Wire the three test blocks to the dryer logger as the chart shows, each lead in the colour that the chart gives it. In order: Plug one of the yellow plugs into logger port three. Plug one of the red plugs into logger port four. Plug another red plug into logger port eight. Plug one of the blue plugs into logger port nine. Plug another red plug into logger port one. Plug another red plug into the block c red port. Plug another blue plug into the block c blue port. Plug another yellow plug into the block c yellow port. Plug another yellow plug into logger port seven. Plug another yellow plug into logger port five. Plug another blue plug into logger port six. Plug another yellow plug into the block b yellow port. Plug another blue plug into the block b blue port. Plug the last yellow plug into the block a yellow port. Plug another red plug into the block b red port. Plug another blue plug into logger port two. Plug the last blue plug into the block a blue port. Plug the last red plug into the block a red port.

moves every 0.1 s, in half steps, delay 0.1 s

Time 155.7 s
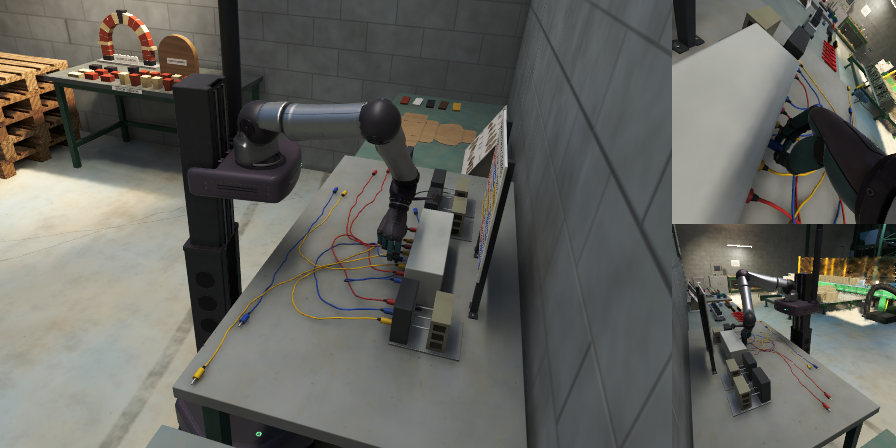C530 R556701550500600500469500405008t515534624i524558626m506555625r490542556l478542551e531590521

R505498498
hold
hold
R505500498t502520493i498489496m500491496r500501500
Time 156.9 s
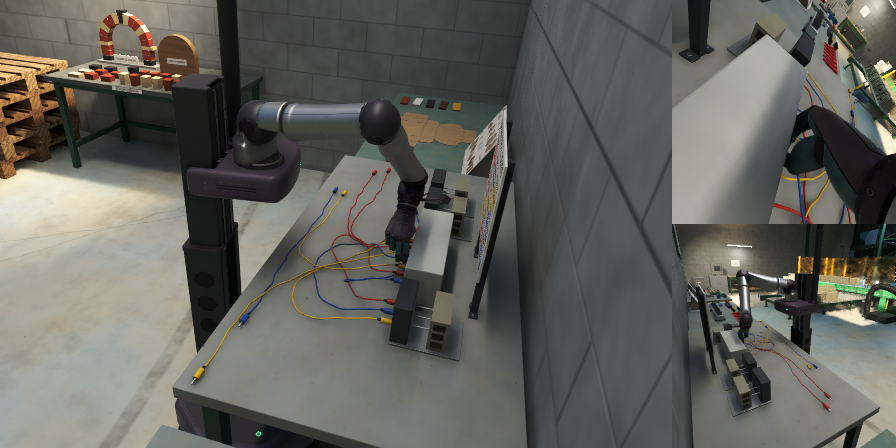C530 R561700548499600500468499405008t513535624i524558626m507556625r490543556l478542551e531590522

R520496498
hold
hold
R504500499t504519494i498490497m499491496
R491502501t504508497i499497498m500499498r500498504l500500502
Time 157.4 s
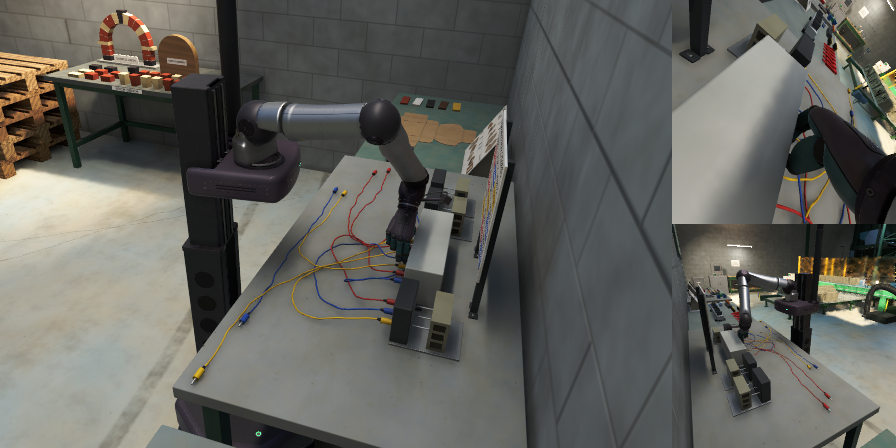C530 R561700548499600500468499405008t512535624i524558626m506556625r490543556l478542551e532591522

R489502502t503497500i500505500m500508500r500497508l501497505
Rt502493500i500507499m500510500r500498506l501498505
R487492502t502492501i500507500m500510501l500499503
R476480502t501494500m500505500r500500502l500500502
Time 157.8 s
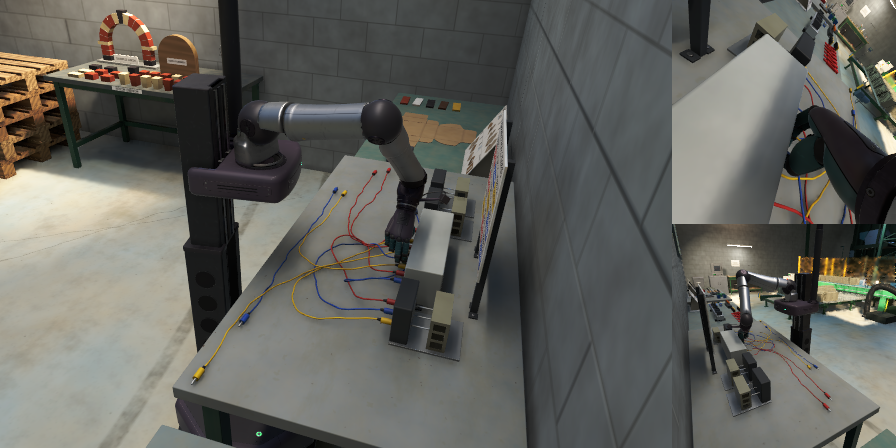C530 R560701549500600500469500405018t515531624i524564625m506563625r490540563l479539556e531590522

R457462502t500498500i500502500r500500502l500500502
R434448494500502500500r500500502
R409448469500510500500r500500502l500500502e452450450
R389456441502518501500e434448435
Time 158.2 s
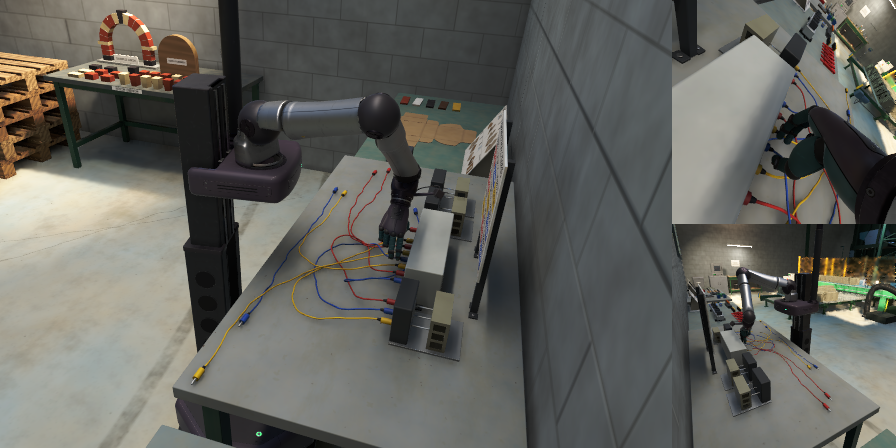C530 R553694549501600499468500405025t515527624i524567625m506567625r490540565l479539558e527582518

R379472414502528501500e420452424
R378484401500534500500e412458423
R378494392499540502500e406466423
R379498391499544502500e397468424
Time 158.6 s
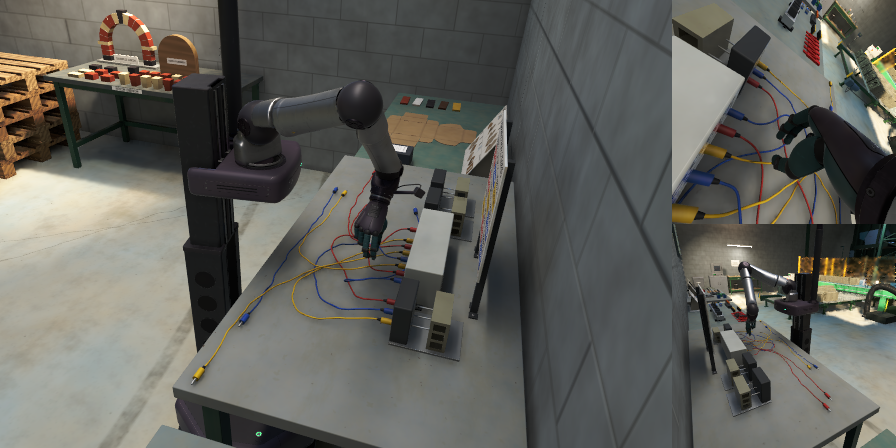C530 R533690534501600500453500412025t515527624i524567625m506567625r490540566l478539559e512575504

R380500389500548500500e389468430
R380500389500550500500e382468438
R382500389500552500500e378470447
R381498391499554502500e375470457
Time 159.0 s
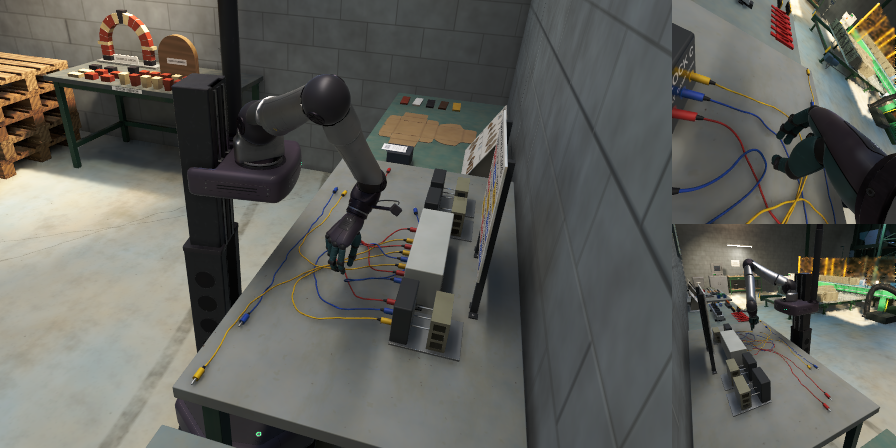C530 R513690515501600500430501428025t515527624i524567625m506567625r490540566l478539559e492569493

R381498391499556502500e374472467
R381498391499556502500e373476475
R381500391500558500500
R382500389500558500500
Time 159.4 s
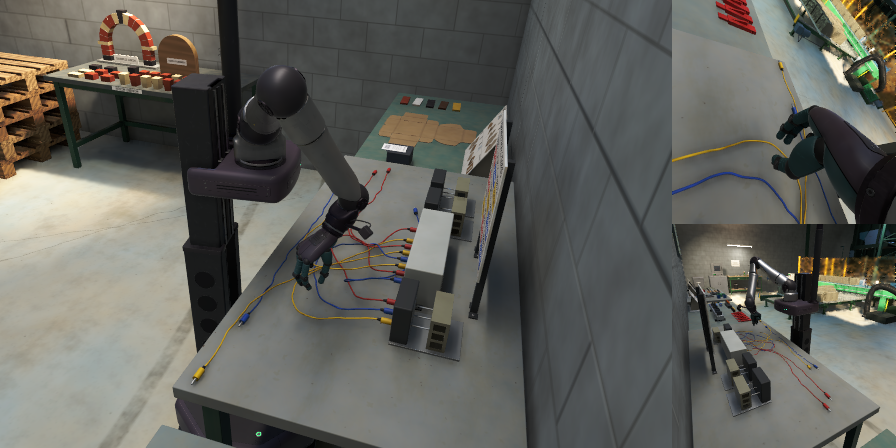C530 R495690498500600500413500451025t515527624i524567625m506567625r490540566l478539559e476566489

R382500389500556500500
R382498389500554500500
R381498391498552499500e404502501
R381498391497550501500e411510499
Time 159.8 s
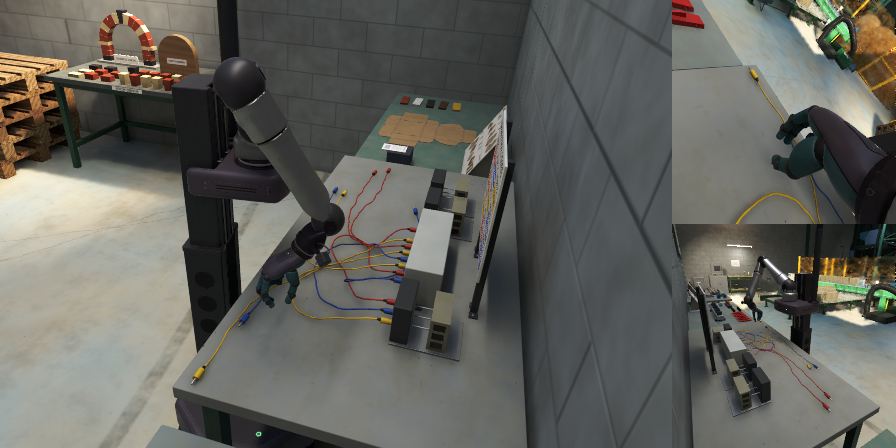C530 R473690476500600500401500487025t515527624i524567625m506567625r490540566l478539559e453563488

R381500391499546502500
R382504389499544502500
R387512393500538500500
R394524402498534499500
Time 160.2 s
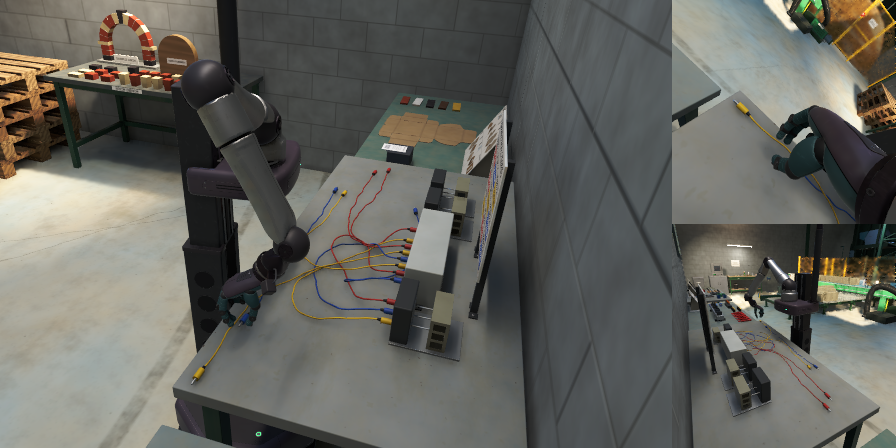C530 R453690457500600500401500514025t515527624i524567625m506567625r490540566l478539559e440568487

R418544425498526499500
R443558451498518499500
R471558475
R489546490
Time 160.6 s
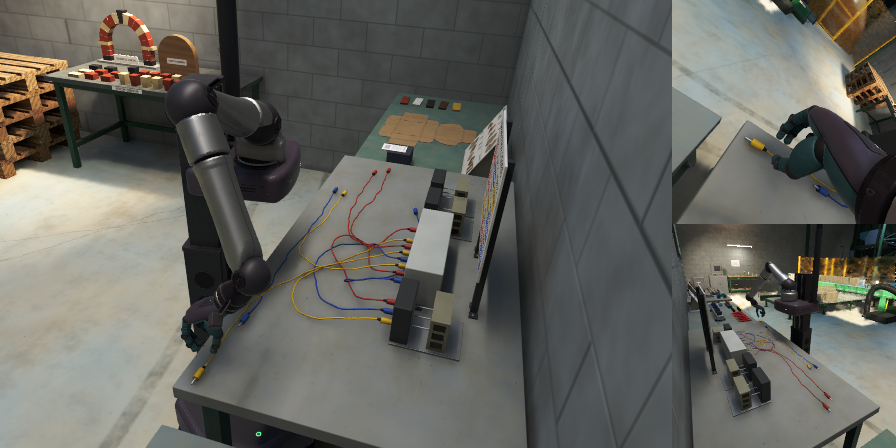C530 R439698445501600500404501529025t515527624i524567625m506567625r490540566l478539559e435578483

R498526499499500502500
hold
hold
hold
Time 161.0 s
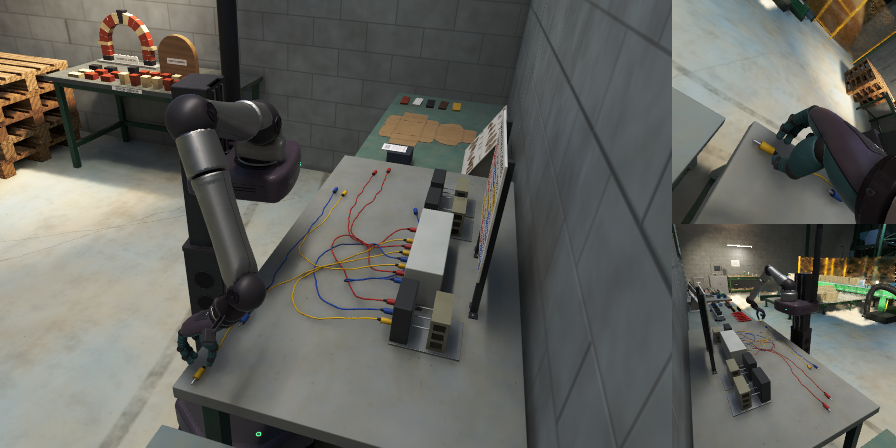C530 R438703444500600500404500530025t515527624i524567625m506567625r490540566l478539559e436581482

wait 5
R503498503
hold
hold
hold
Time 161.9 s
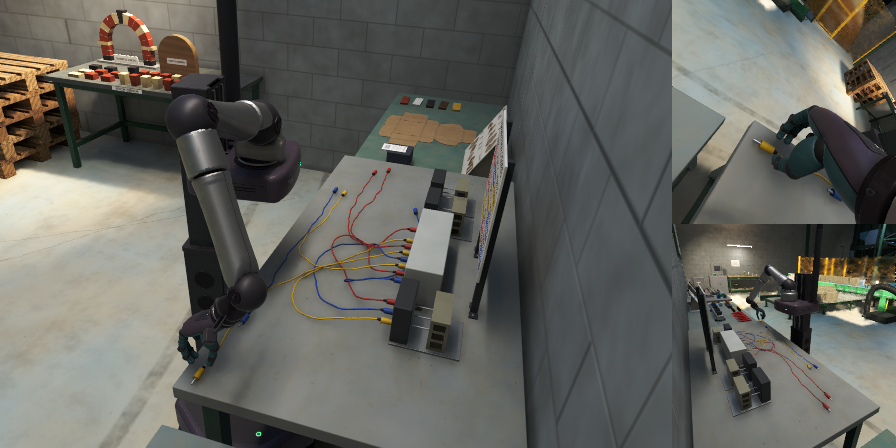C530 R439703444500600500404500530025t515527624i524567625m506567625r490540566l478539559e436581482

hold
R497514501
R497528503
R497536503
R499534502
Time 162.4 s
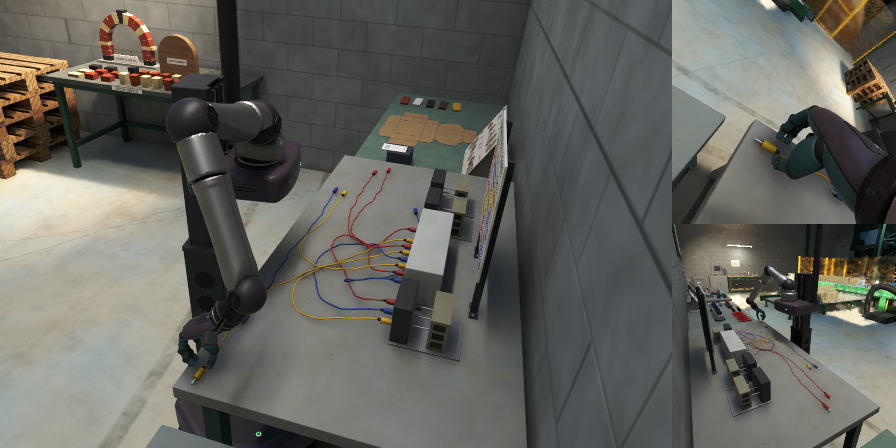C530 R438706444500600500404500530025t515527624i524567625m506567625r490540566l478539559e437583481

R499526502
R499518502
hold
hold
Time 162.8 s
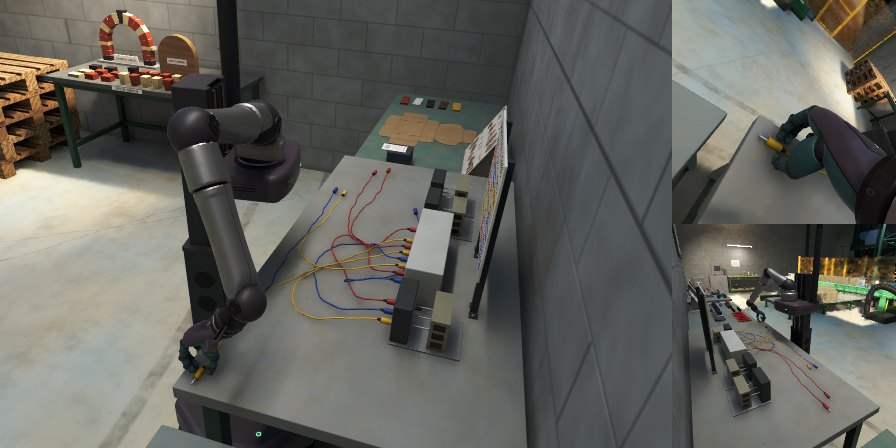C530 R438710444500600500404500530025t515527624i524567625m506567625r490540566l478539559e437586480

hold
Rt500505500i500496500m500495500
hold
Ri500496500
Rt500506500i500496500m500495500
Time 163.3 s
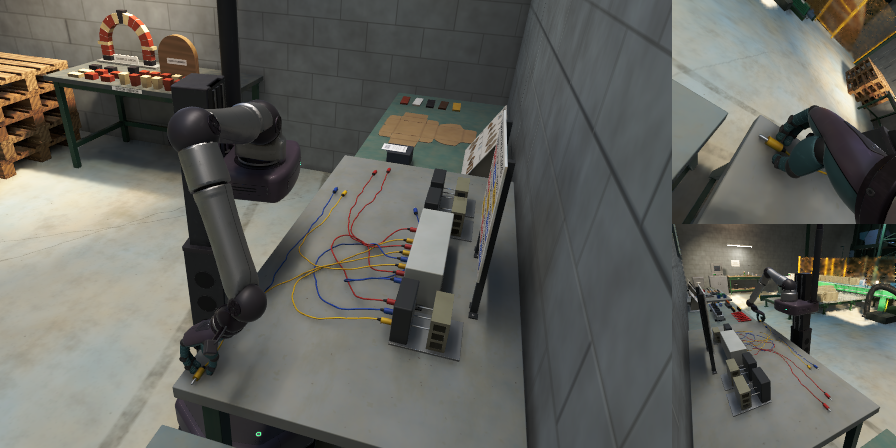C530 R438710444500600499404500530019t515529625i524563625m506562625r490540566l478539559e437586480

Ri500496500m500495500
Rt500506499i500496500m500495500
Rt501507499i500495500m500495500
Rt501507499i500495500m500495500
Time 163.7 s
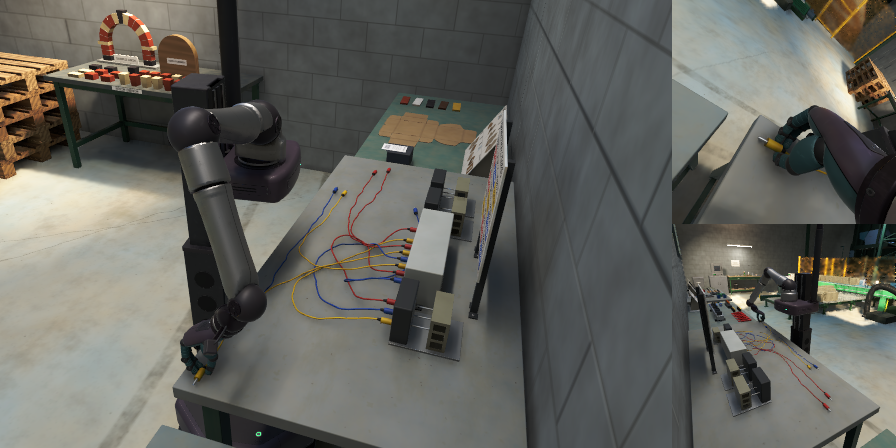C530 R438710444500600499404500530011t514532625i524559626m506557625r490540566l478539559e437586480

Rt501502500i500499500m500499500
Rt501509497i499497498m500498498r500500499
Rt502516495i498495498m499495497r500500497l501500497
Rt502520493i498492497m499493496
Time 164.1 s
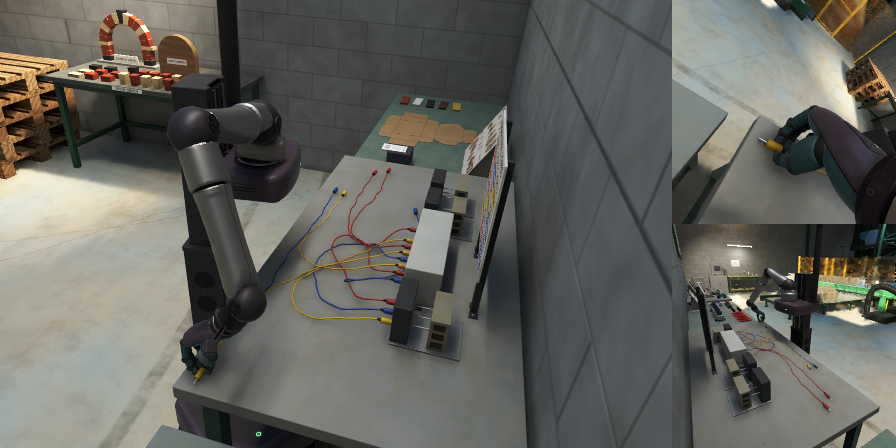C530 R438710444500600499404500530009t515533625i524558625m506556625r490540565l478539559e437586480

R499500502i498491497m499492496r500500497
R499492504r500500497l501501498
R499482504l501501498
R499470502r500500497l500500498
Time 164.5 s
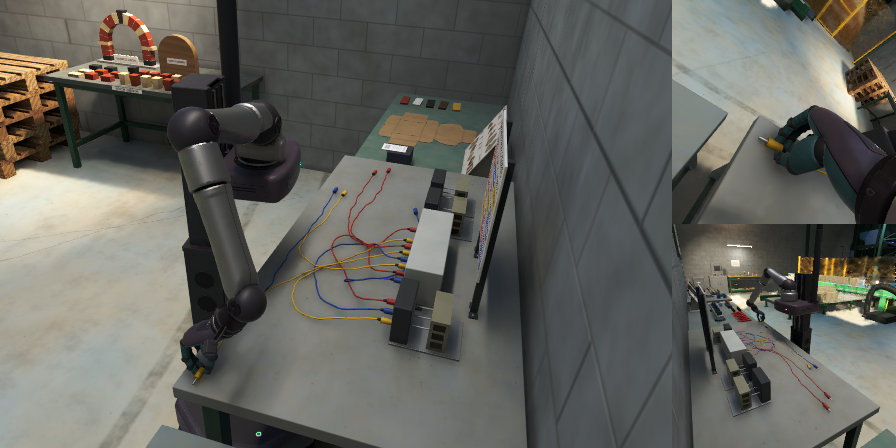C530 R438709444500600500404500530008t514534624i523559625m506556625r490540562l479540556e437586480

R502456505r500500497l500500498
R507444511500496500500e490456518
R519436530500492500500r500501497l500501498
R540434561500486500500
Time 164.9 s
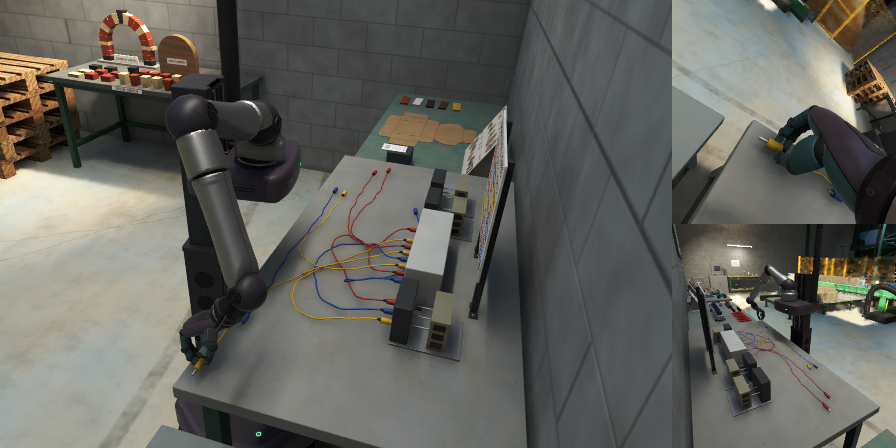C530 R439700446500600500404500528008t514534624i523559625m506556625r490540558l479540553e436578483

R561444593500482500500
R580464619500476500500r499501499l500501499
R589484634500472500500
R591496641502468501500e559470506
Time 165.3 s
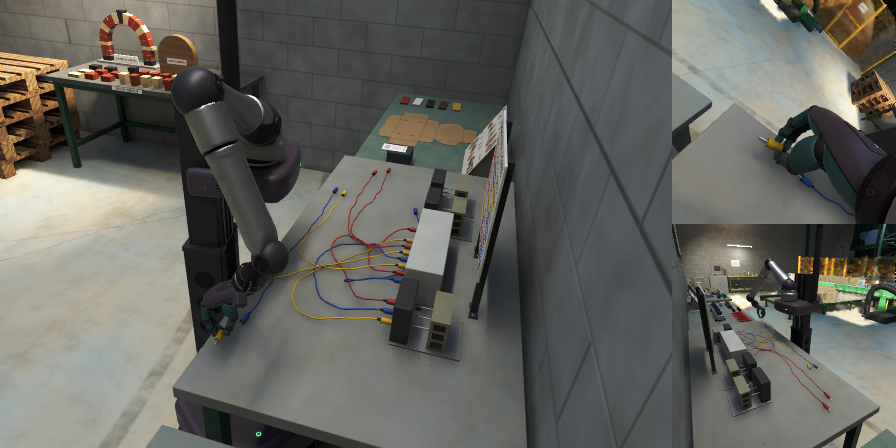C530 R451693463500600499401500515008t514534624i523559625m506556625r490541557l478541551e442567487

R592500644502466501500r500502499e564484499
R592500644502464501500e574498494
R592502644501462498500
R592502644501460498500
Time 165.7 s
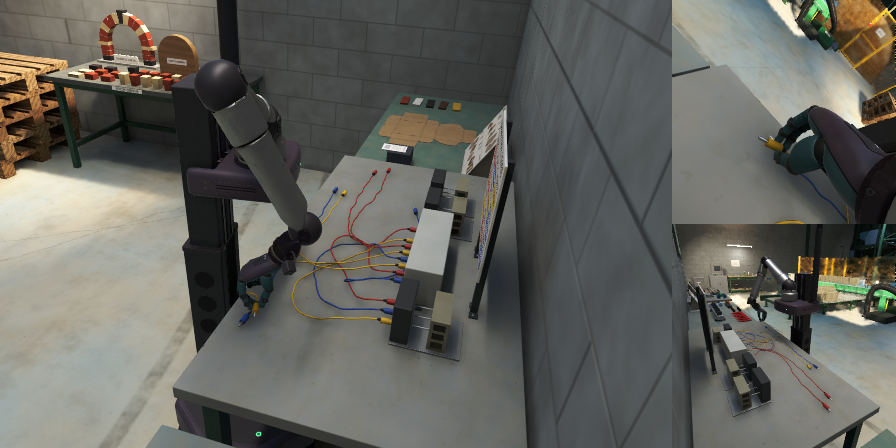C530 R467693488500600499400500494008t514534624i523559625m506556625r490543556l478542551e454565487

R592504644501458498500
R592502644502456501500e636540498
R592502644502456501500e647552509
R590502643500454500500e657558523
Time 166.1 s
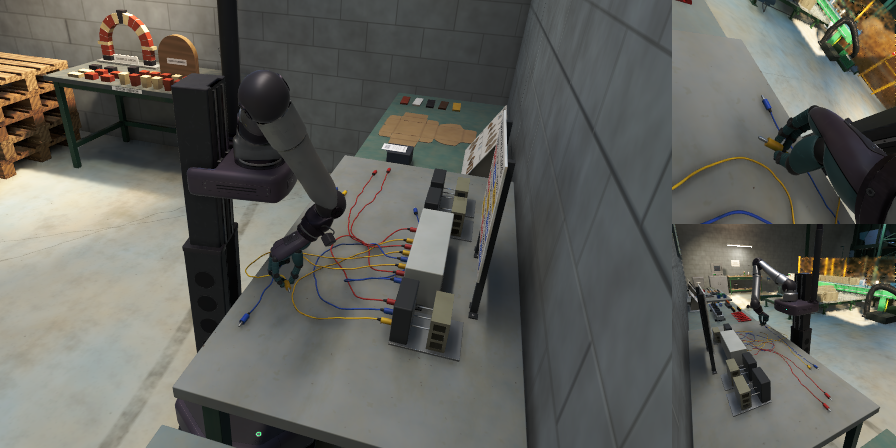C530 R481694509500600500404500472008t514534624i523559625m506556625r490543556l478542551e471568486

R590504643500454500500e666562540
R590504643501454498500e667562562
R590504643503454499500e662560583
R590504643502454501500e652556599
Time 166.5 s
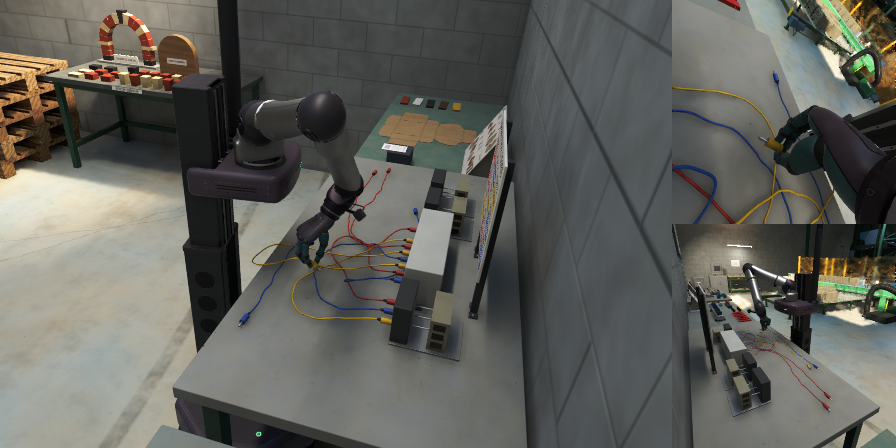C530 R498695533500600499415500447008t514534624i523559625m506556625r490543556l478542551e499579492

R590504643500454500500e640554614
R590502643500456500500e623548621
R590502643501456498500e606542628
R590502643503458499500
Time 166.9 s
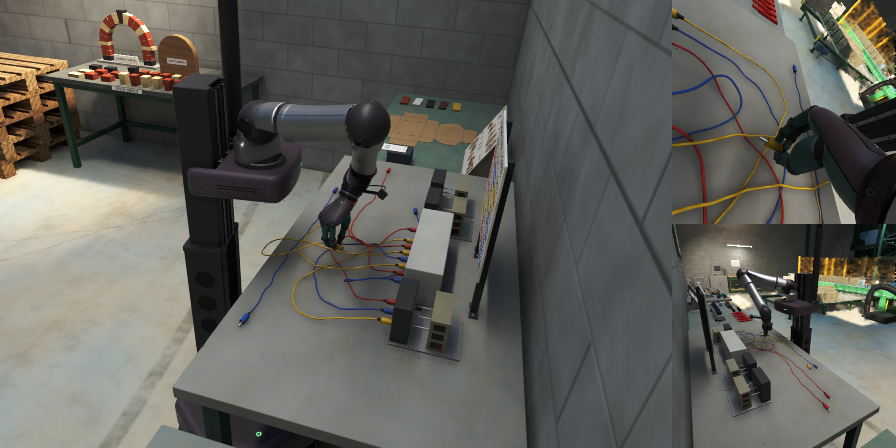C530 R516695561500600499435499424008t514534624i523559625m506556625r490543556l478542551e528590516

R590504643503460499500
R590504643500462500500
R591502641501462498500e549532633
R591502641501464498500
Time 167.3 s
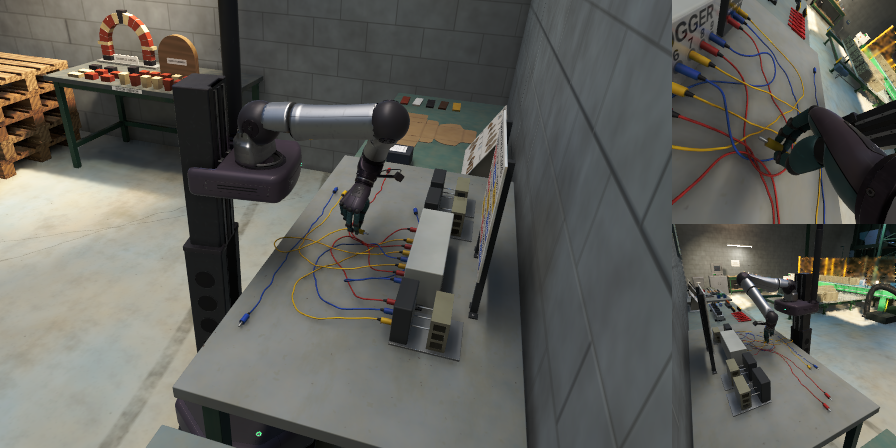C530 R532696585500600499454499411008t514534624i523559625m506556625r490543556l478542551e540595540

R589502641503468499500
R590502639501470498500
R584502631501474498500
R575502615501480498500
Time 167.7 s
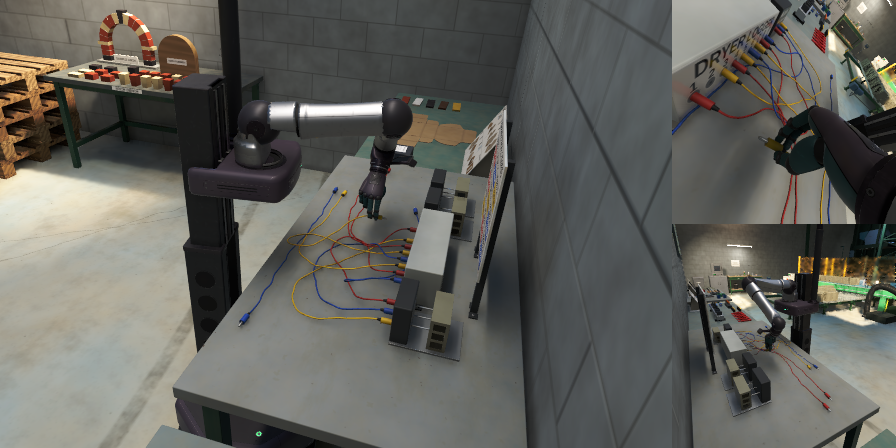C530 R547697610500600500472500404008t514534624i523559625m506556625r490543556l478542551e543600563

R559500588501486498500
R539500558
R521498531
R511498512
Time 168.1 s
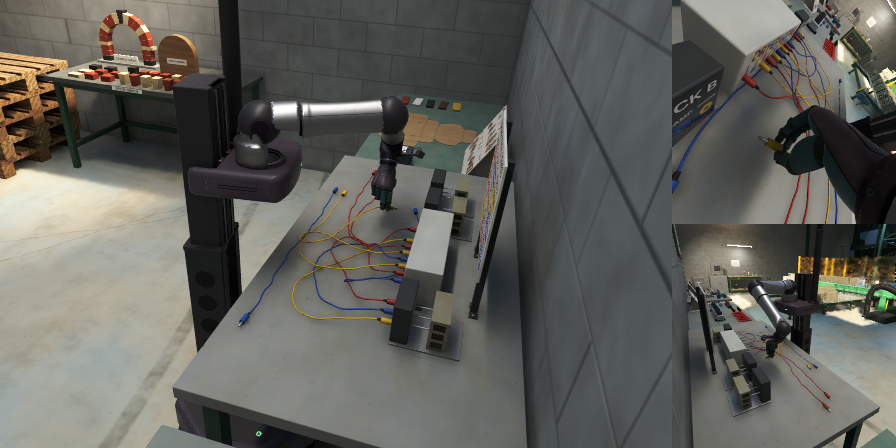C530 R555697622500600499477499403008t514534624i523559625m506556625r490543556l478542551e543603575

R503498503
hold
hold
hold
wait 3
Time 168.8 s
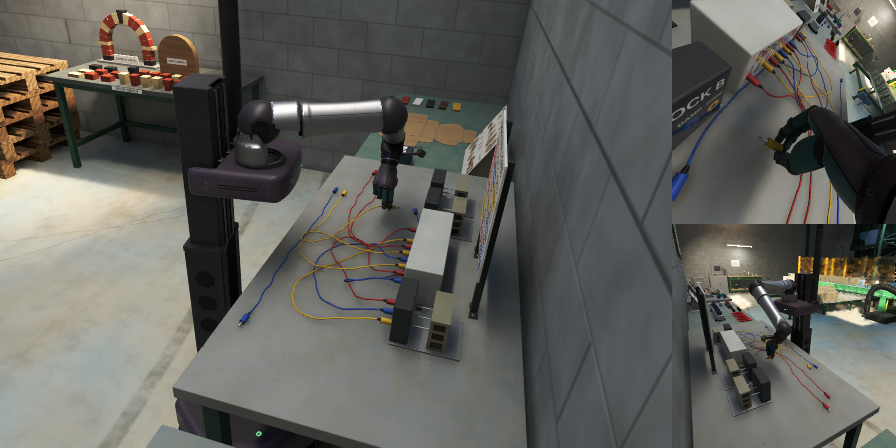C530 R556697623500600500477500403008t514534624i523559625m506556625r490543556l478542551e543603576

hold
R496498494
hold
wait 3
R515504493500504500500
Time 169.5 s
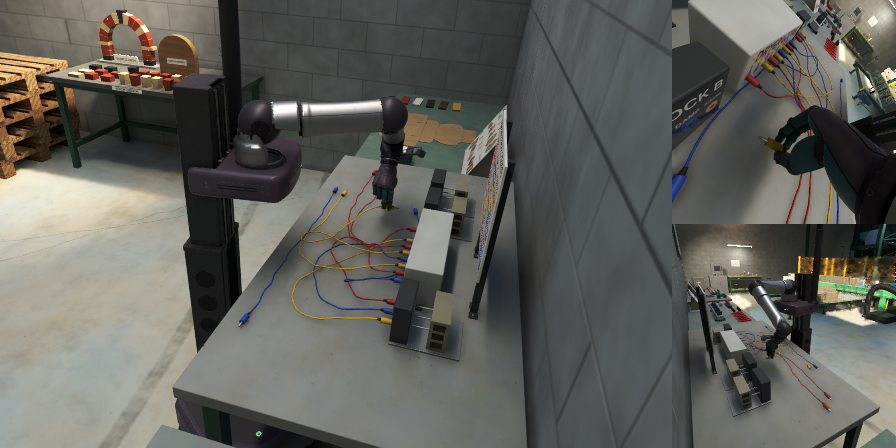C530 R556697622500600500477500403008t514534624i523559625m506556625r490543556l478542551e543603575

R535510485502510501500
R558514478502512501500
R570516474500514500500
R570512475500510500500
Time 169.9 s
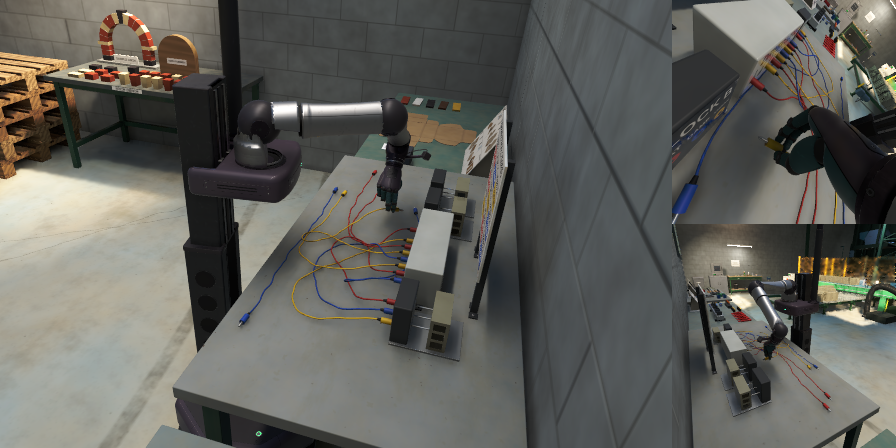C530 R561698621500600500473500404008t514534624i523559625m506556625r490543556l478542551e543605574

R562506479500506500500
R548502483
R534500486
R525500490
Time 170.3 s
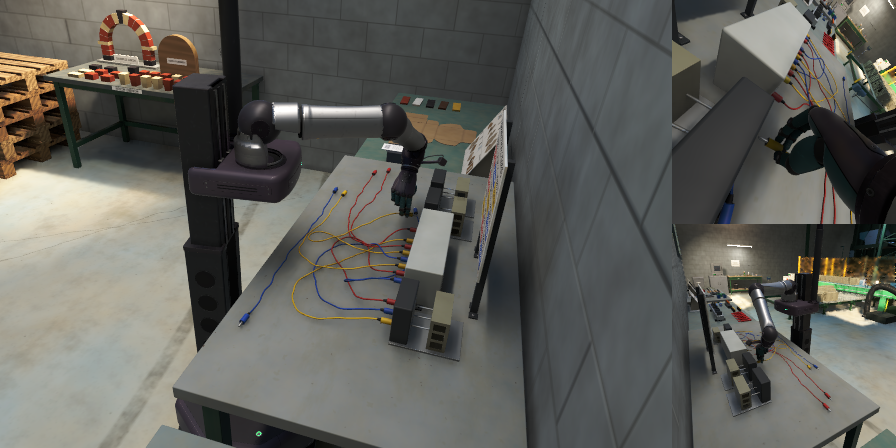C530 R572700617499600500469500405008t514534624i523559625m506556625r490543556l478542551e543608575

R520498492
R513498494
hold
hold
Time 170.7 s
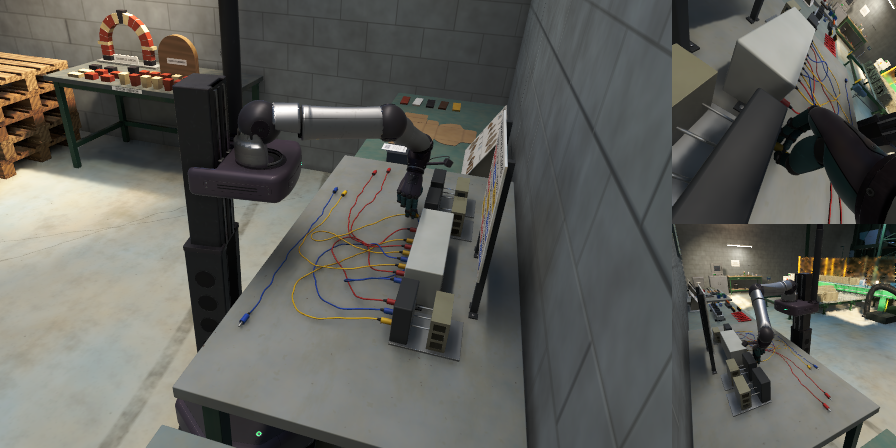C530 R576700616500600500469500405008t514534624i523558625m506556625r490543556l478542551e543608576

hold
R505498498t503520493i499490497m500491496
R510498495
R515498494
R518496496t503521493i498489496
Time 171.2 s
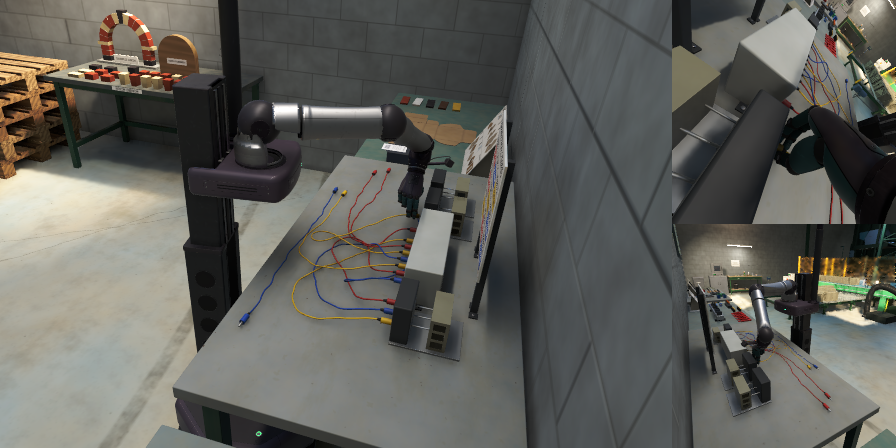C530 R577700616499600500469500405008t514535624i524558626m506556625r490543556l478542551e543609576

R520496498
R522494497
R525494496t504521492m499489495
R525494496
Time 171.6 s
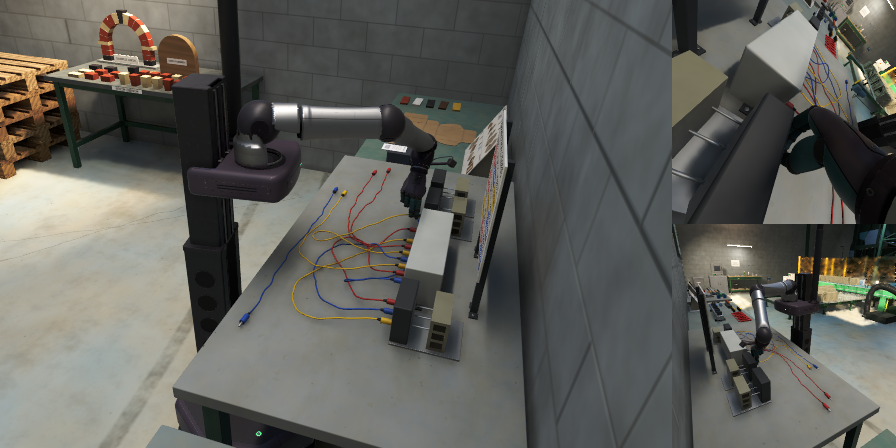C530 R579700616499600500469500405008t513535624i524559626m506556625r490543556l478542551e543609577

R521496495
R516496497
hold
hold
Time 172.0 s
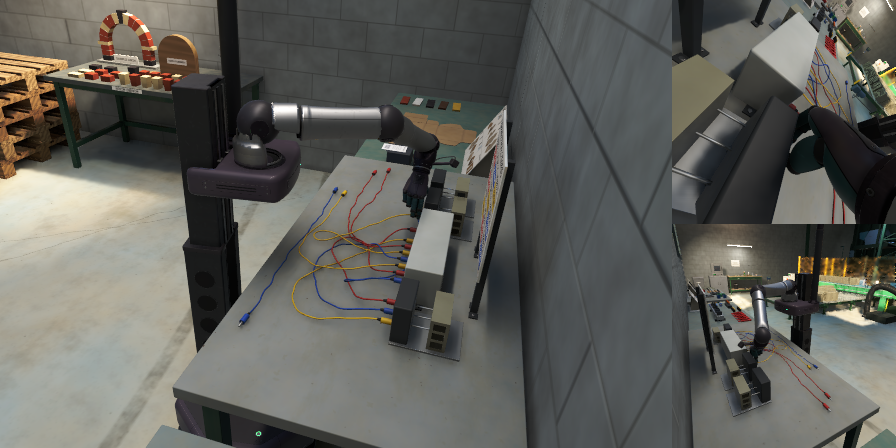C530 R580700616498600500469500405008t512536624i524560626m505556626r490543556l478542551e542610578

hold
R501498496t503510497i499493498m500494498
R489500494t500499500i500499500m500499500
R489502496t500498500i500502500m500502500
R489498496t500496500i500504500m500504500
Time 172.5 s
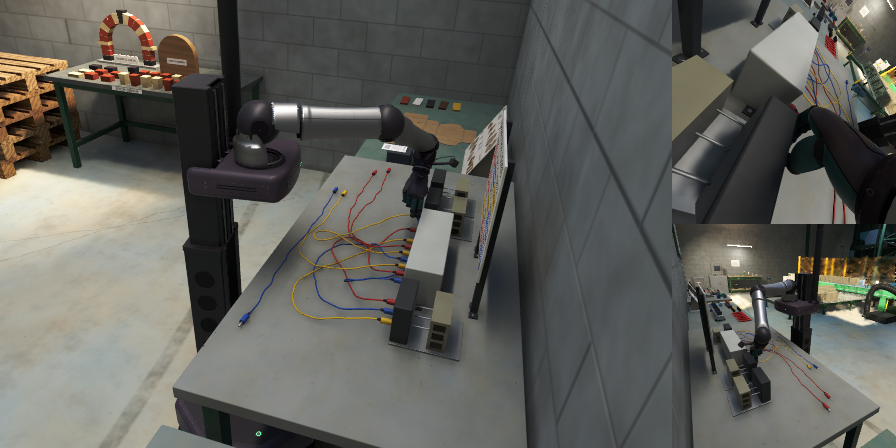C530 R580700615499600500469500405009t512535624i524560626m505557626r490543556l478542551e543610577

R478484503t501493499i500509499m500510499r500499502l500499501
R461464508t502493500i500506500r500497503l500498504
R435438516t502495500i500503499m501506499r500499505l500499503e502460475
R417424520t502499500r500499503l501499505e502450477
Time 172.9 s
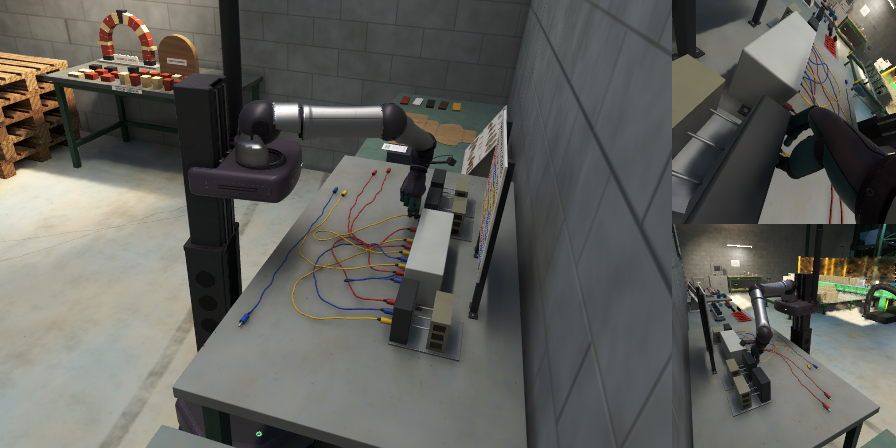C530 R576697616500600500469500405025t513527624i524568626m505566625r490541558l478540553e543605574

R416432522m501500500r500500502l501499504e497442490
R428452519t501501500r500499505l501499504e494448504
R452476511i500499500e494462511
Rr500500504l500500502e497482509
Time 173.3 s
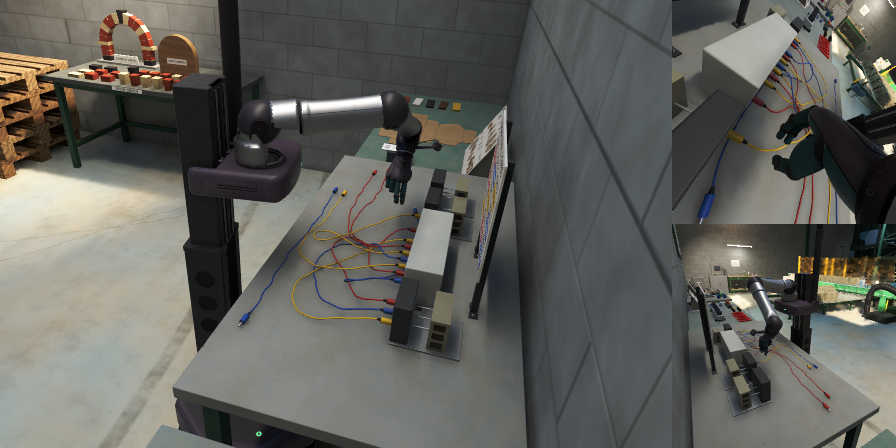C530 R563687620500600500469500405025t515527624i524567625m506567625r490540563l479539558e542596573

Rr500500502
hold
hold
B501504500
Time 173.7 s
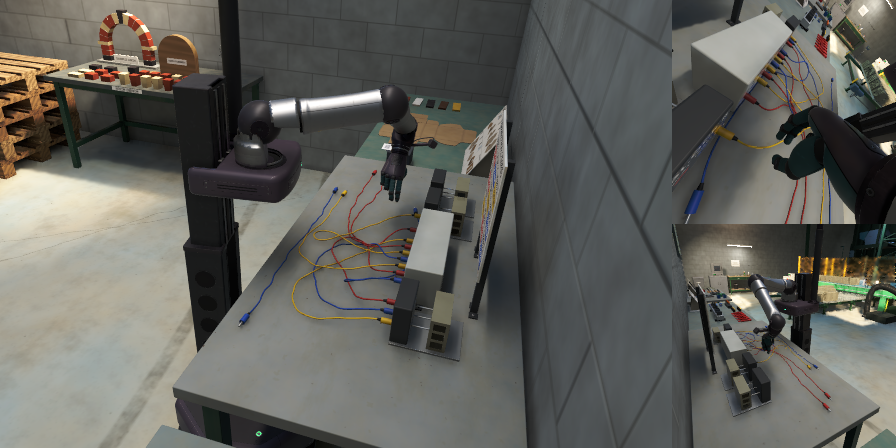C530 R562686620500600500469500405024t515528624i524566625m506567625r490540566l478539560e542595573

B502514500
B504528500
B505541500
B507549500
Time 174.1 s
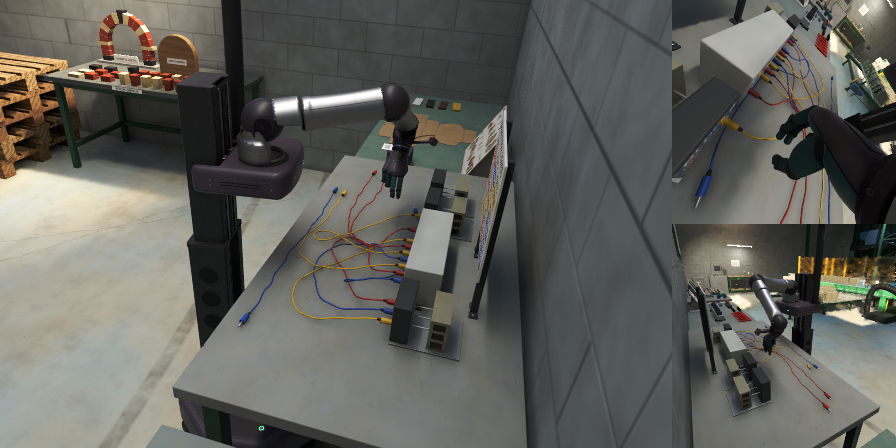C530 R564686630500600500469500405024t515528624i524566625m506567625r490540566l479539560e545595584

B507553500
B507551500
B506545500
B505534500
